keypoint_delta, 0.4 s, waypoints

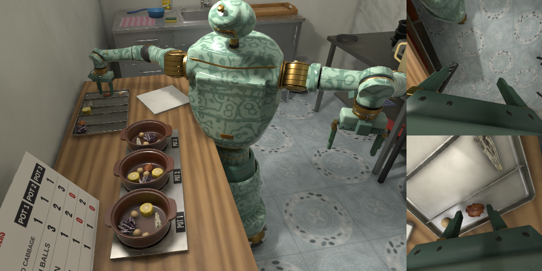R -558 763 1444, 0 100 0, -99 0 14, 55. L 435 541 658, 0 100 0, 96 0 -28, 110. Base. Camera 794, -1 60 80, 100 1 0

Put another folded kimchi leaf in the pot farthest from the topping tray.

R500511500 B500500500
